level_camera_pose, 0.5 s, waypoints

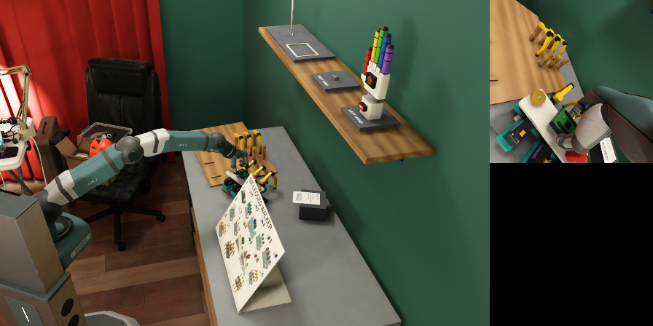R -9 1127 1514, 16 98 -13, 70 -2 72, 22, tips 15 21 124, 15 71 125, 6 45 62. Base. Camera 1258, 0 58 81, 100 0 0
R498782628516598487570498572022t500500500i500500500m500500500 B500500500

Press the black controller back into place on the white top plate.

R498785628515598487570499571007t501513497i502488497
